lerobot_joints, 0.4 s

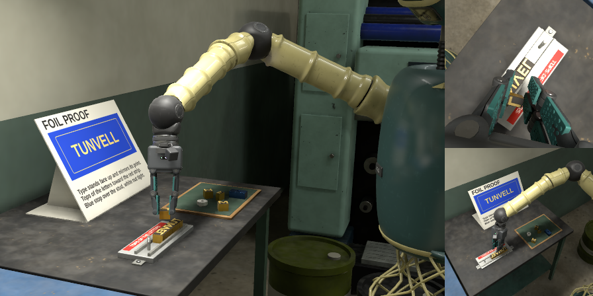R joints 117 6 58 84 -48 -53 -32, 770 210 84, -1 30 -95, 100 2 -1, 25. Torso joints 555. Base. Camera 633 1560 536, 0 -98 -22, -100 -1 2
{"j1.pos": 116.6, "j2.pos": 6.5, "j3.pos": 58.4, "j4.pos": 84.1, "j5.pos": -48.0, "j6.pos": -53.0, "j7.pos": -32.3, "grip.pos": 22, "t1.pos": 555.3, "forward.pos": 0.0, "left.pos": 0.0, "turn_left.pos": 0.0}

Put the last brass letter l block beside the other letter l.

{"j1.pos": 118.8, "j2.pos": -3.8, "j3.pos": 54.1, "j4.pos": 77.4, "j5.pos": -45.9, "j6.pos": -47.8, "j7.pos": -11.0, "grip.pos": 14, "t1.pos": 554.1, "forward.pos": -0.2, "left.pos": 0.0, "turn_left.pos": 0.0}
